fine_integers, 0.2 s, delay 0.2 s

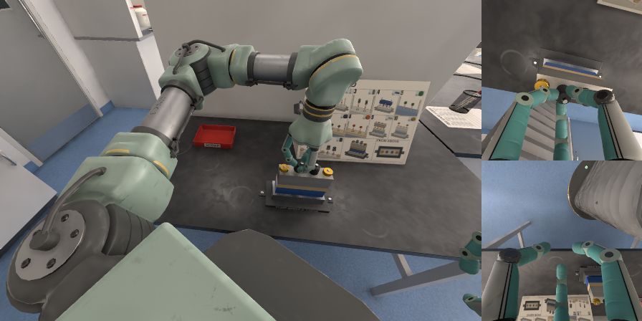R 326 -203 1032, 0 0 -100, 0 100 0, 41, tips 0 -29 146, 24 14 146, -24 14 146. L 448 118 983, 0 0 -100, 96 -30 0, 15, tips 0 16 145, 7 -9 144, -16 -10 146. Base. Head 37 46. Camera 90 50 1332, 56 42 -72, 60 -80 0
32597,-20277,103249,3,-31399,34,4051,0,-2875,14624,2428,1397,14645,-2427,1399,14645,44778,11781,98253,-25265,-18621,52,1485,0,1597,14541,746,-876,14377,-1565,-1042,14617,0,0,0,6418,8000

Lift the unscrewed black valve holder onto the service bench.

32632,-20410,103216,2,-31391,11,4081,0,-2885,14623,2453,1423,14655,-2452,1424,14655,44817,11411,98310,-11498,-29225,-55,0,0,768,14186,261,-436,14117,-255,510,13820,17,-15,-3,6403,7998
